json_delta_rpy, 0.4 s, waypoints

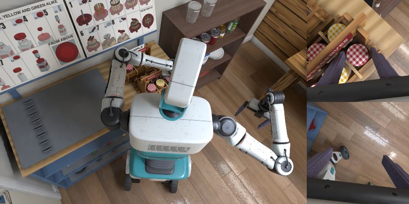R 190 -484 1007, 0 0 -100, -50 -86 0, 128. L 500 -47 926, 39 -1 -92, -2 -100 0, 65. Base. Camera -311 116 2054, 48 -5 -88, 4 -100 8

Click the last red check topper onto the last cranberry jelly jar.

{"right": {"position": {"x": -0.1, "y": 0.0, "z": 0.0}}, "left": {"position": {"x": -9.4, "y": -0.7, "z": 20.9}, "rotation": {"roll": 0.0, "pitch": -0.1, "yaw": 0.1}, "grip": 0.49}}
